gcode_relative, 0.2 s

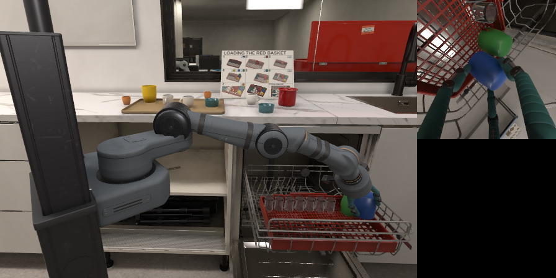R 821 -305 427, 67 -3 -74, 39 86 32, 77. Base. Camera -113 -624 958, 55 77 -33, 81 -58 0

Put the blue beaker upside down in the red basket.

G91 G1 X0.3 Y0.2 Z-24.7 A0.0 B0.0 C0.0 S67.3
